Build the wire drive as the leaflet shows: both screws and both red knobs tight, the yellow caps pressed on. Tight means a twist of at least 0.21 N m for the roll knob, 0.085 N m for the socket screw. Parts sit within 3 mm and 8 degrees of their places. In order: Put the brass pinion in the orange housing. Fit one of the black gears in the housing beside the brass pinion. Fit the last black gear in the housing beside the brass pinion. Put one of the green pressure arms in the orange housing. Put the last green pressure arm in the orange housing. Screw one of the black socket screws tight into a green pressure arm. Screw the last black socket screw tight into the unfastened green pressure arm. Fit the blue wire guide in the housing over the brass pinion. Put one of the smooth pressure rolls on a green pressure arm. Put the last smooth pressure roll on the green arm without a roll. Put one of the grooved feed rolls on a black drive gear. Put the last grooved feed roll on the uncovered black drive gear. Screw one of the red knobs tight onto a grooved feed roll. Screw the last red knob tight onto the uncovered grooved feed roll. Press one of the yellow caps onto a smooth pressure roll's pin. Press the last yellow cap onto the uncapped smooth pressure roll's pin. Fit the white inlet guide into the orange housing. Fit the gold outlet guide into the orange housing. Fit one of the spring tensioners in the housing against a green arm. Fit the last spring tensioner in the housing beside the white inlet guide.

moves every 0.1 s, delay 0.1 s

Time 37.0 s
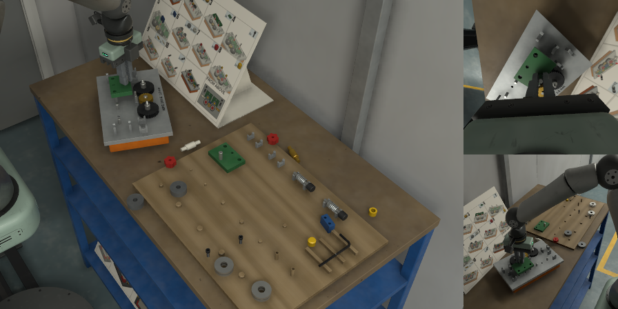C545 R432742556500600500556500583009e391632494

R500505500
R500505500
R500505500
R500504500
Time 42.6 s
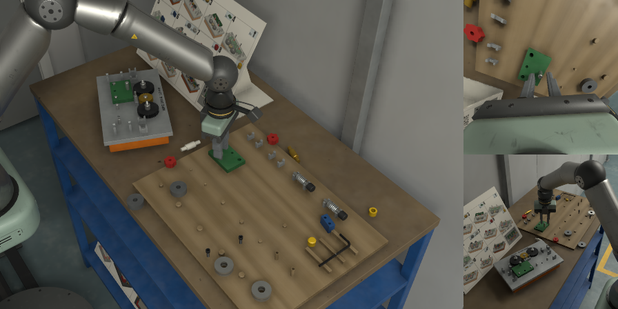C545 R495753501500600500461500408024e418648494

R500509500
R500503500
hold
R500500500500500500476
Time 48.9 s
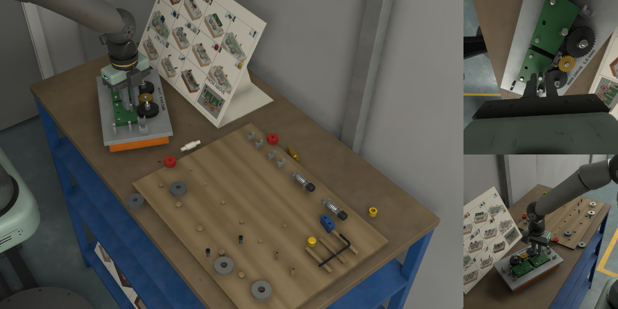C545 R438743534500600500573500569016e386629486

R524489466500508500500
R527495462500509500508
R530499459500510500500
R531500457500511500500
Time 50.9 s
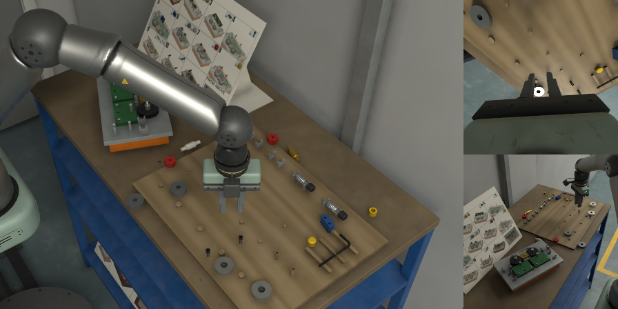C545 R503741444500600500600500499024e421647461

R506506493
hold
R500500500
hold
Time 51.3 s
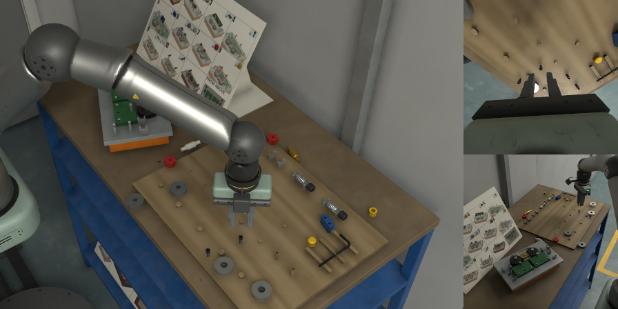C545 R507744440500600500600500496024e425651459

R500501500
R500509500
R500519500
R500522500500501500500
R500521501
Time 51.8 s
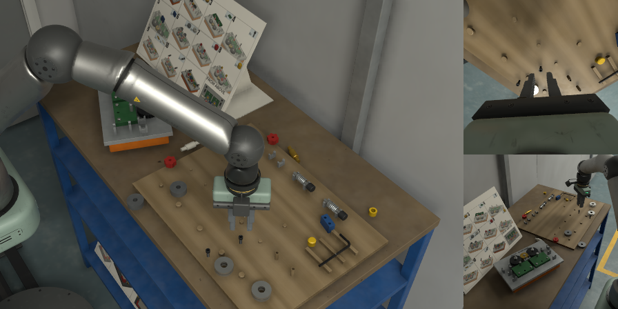C545 R507749440500600500600500495024e427653459

R500518501
R500515500
R500509500
R500503500
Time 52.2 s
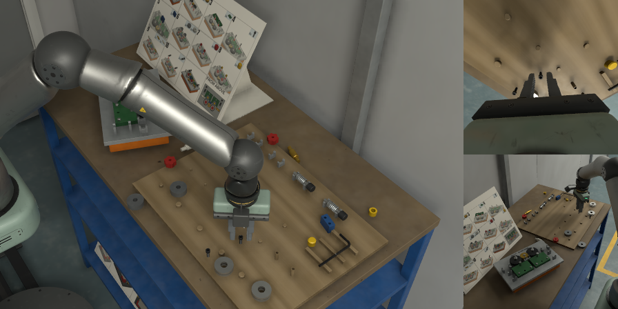C545 R507756440500600500600500495024e429655458

R500500500
R500500500500500500476
hold
hold
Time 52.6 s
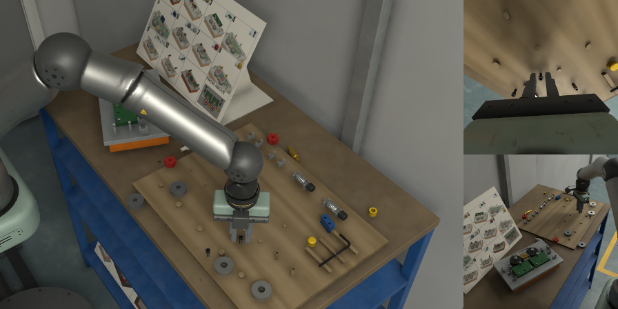C545 R507757440500600500600500495009e429655458

hold
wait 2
R500489500
R498478502500499500500
R491473510500494500500
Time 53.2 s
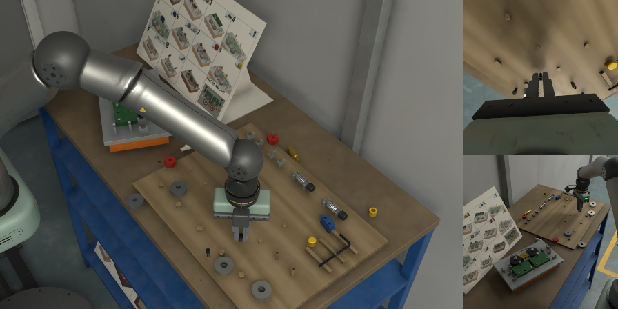C545 R507753440500600500600500495008e428655459

R484475520500488500500
R477480528500484500500
R473487533500481500500e475478514
R470492537500479501500e474479515
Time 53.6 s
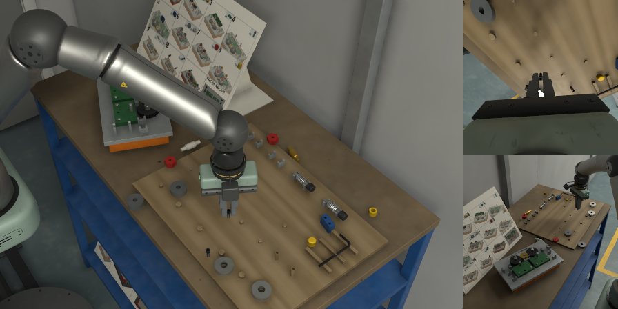C545 R499744449501600500599499514008e420646462

R467493540500478501500
R466491540500477500500
R467489541500477500500
R467488540500477501500
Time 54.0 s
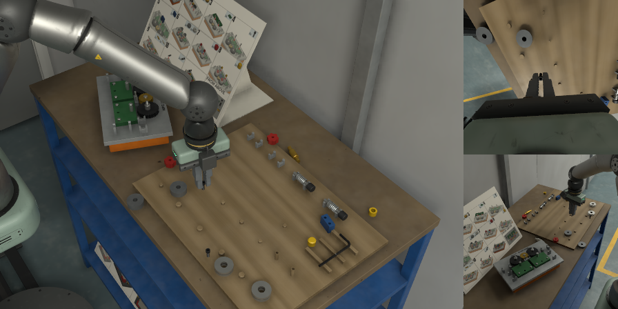C545 R484740467501600500588499547008e407637467

R468487540500477501500
R468488540501477501500
R467490540501477501500
R466494540500477500500
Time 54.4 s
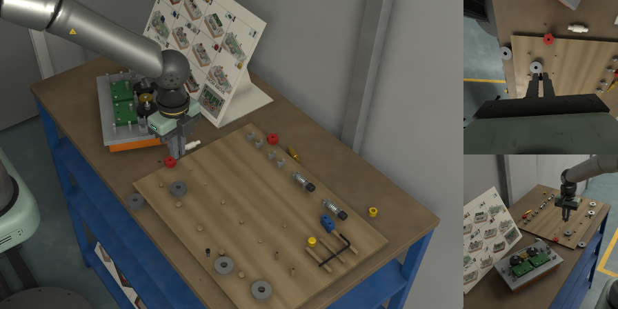C545 R469735484500600500567500575008e394630471

R466497541500477500500
R467499542500477501500
R467500541500477501500
R466500541500477500500
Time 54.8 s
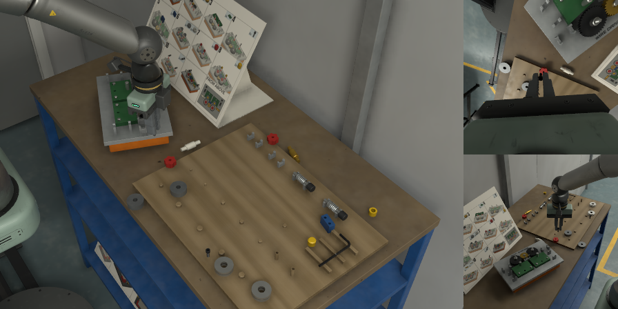C545 R453734504500600499532501595008e382626475

R466500541501477500500
R466501542501476501500
R467503541500477501500
R469509538500479500500
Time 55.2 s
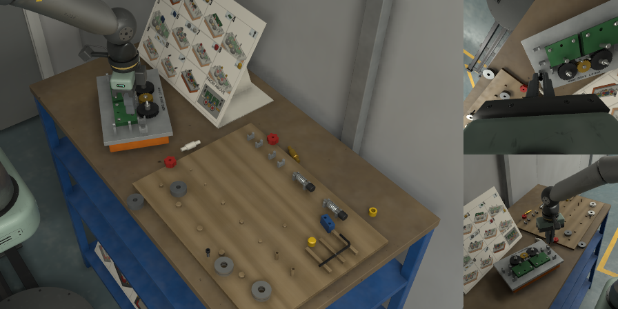C545 R439734520500600500501500600008e378625477

R473515533501481500500
R483518521501488500500
R492518509500495500500
R498511503500498501500
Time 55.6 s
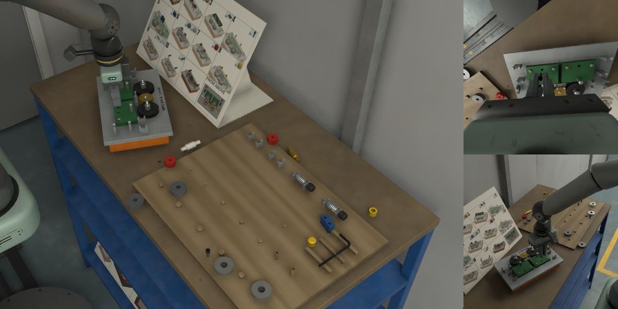C545 R429741532500600500478500598008e379626480

hold
R500500500
hold
hold
R500502500
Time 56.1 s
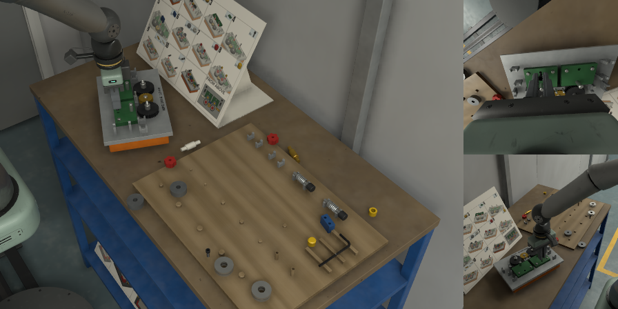C545 R429743532499600500477500597008e381627481

R500504500
R500505500
R500505500
R500505500
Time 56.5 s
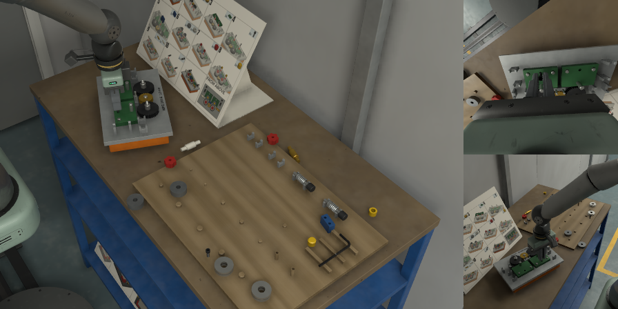C545 R429744533499600500477500597008e383627482

R500506500
R500506500
R500505500
R500504499
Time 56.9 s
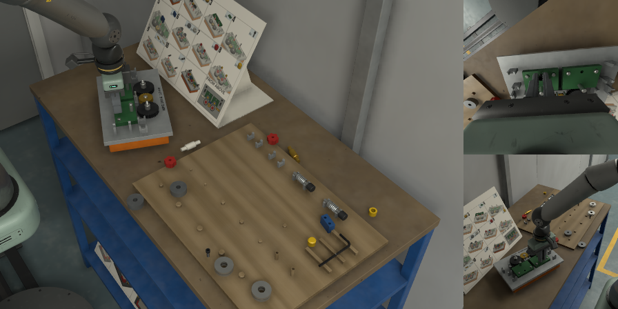C545 R429747533499600500477500597008e384628483

R500504500500500499500
R500503501
hold
hold
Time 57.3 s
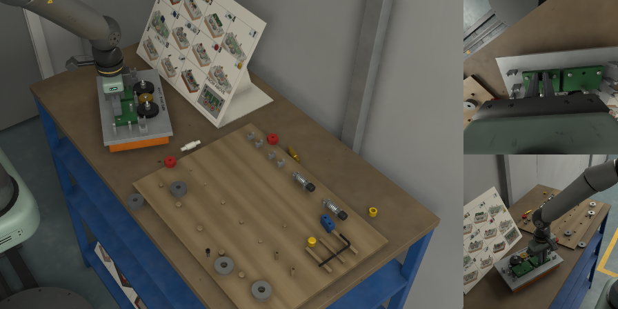C545 R429748532500600500477500597008e385628483

R500502501500525500500
R500502501500550500500
R500502501500558500500
R500502500500559500500
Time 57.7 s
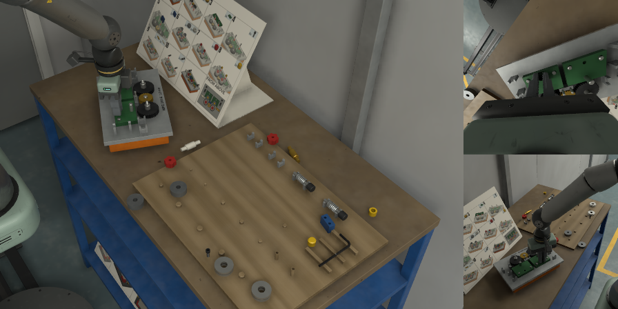C545 R429748532500600500524500597008e384628484

R500502500500560500500
R500501500500560500500
R500501500500560500500
R500501500500560500500
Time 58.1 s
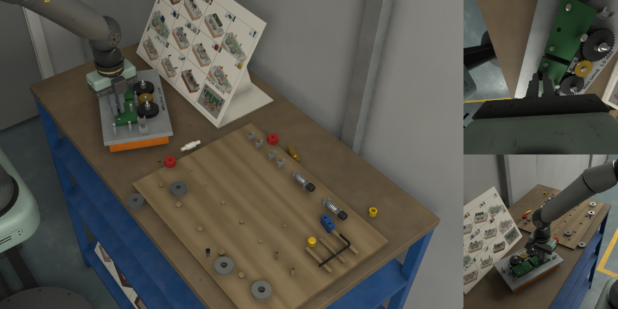C545 R429748532500600500586500552008e382628485

R500501500500559500500
R500501500499559500500
R500501500499559500500
R500501500500560500500
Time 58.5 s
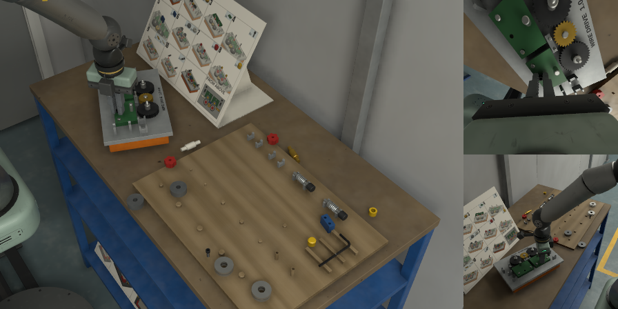C545 R429748532500600500589500455008e380628488

R500501500500560500500
R500501500500559500500
R499501500500559500500
R499501500500559500500
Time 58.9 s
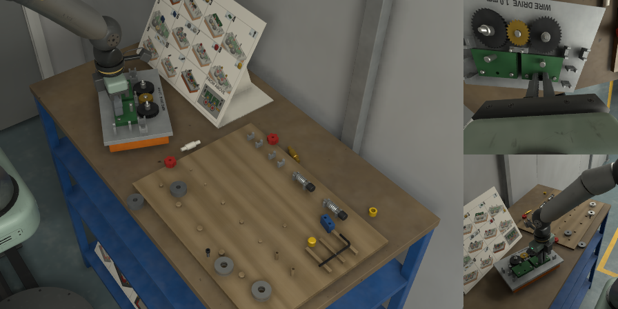C545 R429748532500600500519500402008e379627489

R499501500500559500500
R499501501500559500500
R499501501500559500500
R500501501500559500500
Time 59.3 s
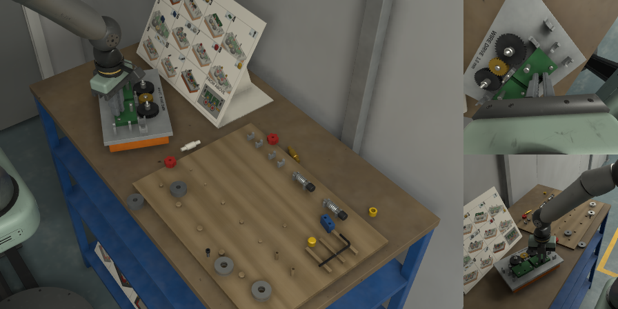C545 R429748532500600500435500424008e377628491

R500501501500559500500
R500501501500559500500
R500501501500559500500
R500501501500555500510
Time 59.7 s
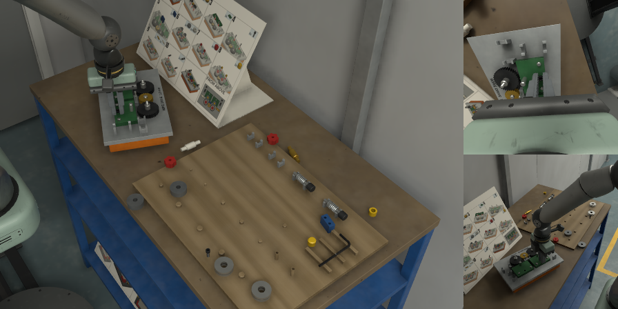C545 R429748532500600500400500503008e376628493

R500501501500534500509
hold
R500500500500502500500
R500500500500496500500
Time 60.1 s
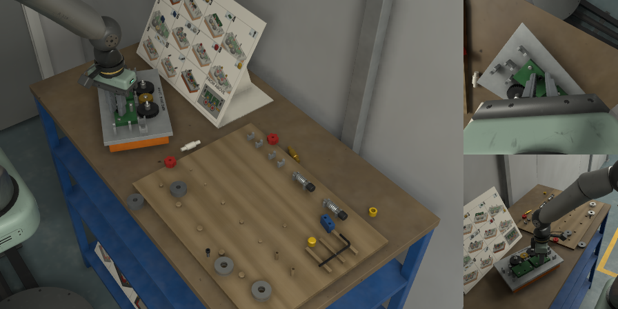C545 R429748533500600500410500543017e375628494

R500500500500475500500
R500500500500452500500
R500500500500443500500
R500500500500441500500
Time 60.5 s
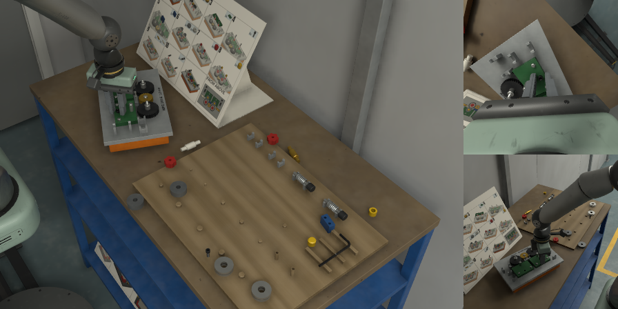C545 R429748532500600500400500497017e376628492

R500500500500441500500
R500500500500441500500
R500500500500441501500
R500500500500441501500
